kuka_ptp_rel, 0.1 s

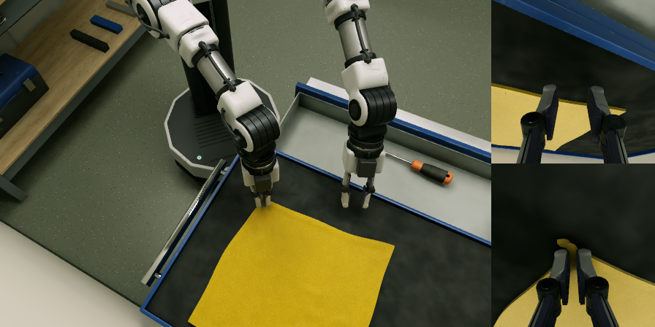R joints 103 -20 31 -1 -61 29, 761 -24 979, 21 -3 -98, 14 99 0, 6. L joints 108 -5 42 13 -40 -23, 831 163 1001, 43 -15 -89, 34 94 0, 28. Torso joints 700. Camera 1087 -117 1766, -47 9 -88, 28 96 -5

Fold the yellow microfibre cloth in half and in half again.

R: GRIP(6.7)
